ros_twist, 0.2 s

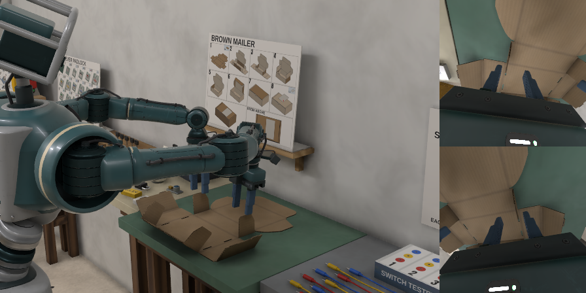R 563 -99 89, -7 8 -99, -2 -100 -8, 44. L 565 99 87, -7 -8 -99, -1 -100 8, 46. Base. Camera -481 -1338 768, 59 75 -30, 78 -62 -2

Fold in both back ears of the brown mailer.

right_twist: {linear: {x: -0.003, y: -0.022, z: -0.002}, angular: {x: -0.27, y: 0.05, z: 0.02}}
right_gripper: {position: 0.048}
left_twist: {linear: {x: -0.001, y: 0.024, z: 0.000}, angular: {x: 0.25, y: 0.05, z: -0.01}}
left_gripper: {position: 0.046}
cmd_vel: {linear: {x: 0.000, y: 0.000}, angular: {z: 0.00}}
